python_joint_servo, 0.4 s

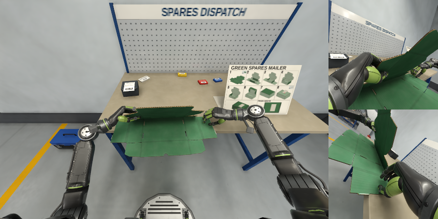R joints 26 42 -12 81 101 -76 -69, 499 -257 23, 15 40 -90, 30 85 43, 21, tips 15 31 123, 21 67 125, 4 67 125, -12 67 122, -27 69 109. L joints 6 16 7 108 89 -58 -10, 468 128 115, 13 -91 -40, -85 11 -52, 0, tips 18 -43 123, 22 -55 124, 4 -55 124, -13 -53 121, -27 -54 108. Torso joints 441. Base. Head 0 45. Camera 100 -2 533, 71 0 -71, 0 -100 0
right.servo_j([0.454, 0.726, -0.204, 1.407, 1.759, -1.330, -1.211])
right.gripper.move(0.021)
right.move_thumb(0.015, 0.031, 0.123)
right.move_index(0.021, 0.067, 0.125)
right.move_middle(0.004, 0.067, 0.125)
right.move_ring(-0.012, 0.067, 0.122)
right.move_little(-0.027, 0.069, 0.109)
left.servo_j([0.102, 0.286, 0.123, 1.889, 1.558, -1.009, -0.179])
left.gripper.move(0.000)
left.move_thumb(0.018, -0.043, 0.123)
left.move_index(0.022, -0.055, 0.124)
left.move_middle(0.004, -0.055, 0.124)
left.move_ring(-0.013, -0.053, 0.121)
left.move_little(-0.027, -0.054, 0.108)
torso.move(0.441)
base.move(0.000, 0.000, 0.000)
head.move(-0.001, 0.787)

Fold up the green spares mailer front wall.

right.servo_j([0.452, 0.719, -0.208, 1.399, 1.755, -1.328, -1.217])
right.gripper.move(0.031)
right.move_thumb(0.015, 0.022, 0.125)
left.servo_j([0.041, 0.254, 0.157, 1.766, 1.764, -1.145, -0.682])
left.move_thumb(0.018, -0.081, 0.099)
left.move_index(0.020, -0.038, 0.116)
left.move_middle(0.005, -0.040, 0.116)
left.move_ring(-0.012, -0.045, 0.118)
head.move(-0.002, 0.787)
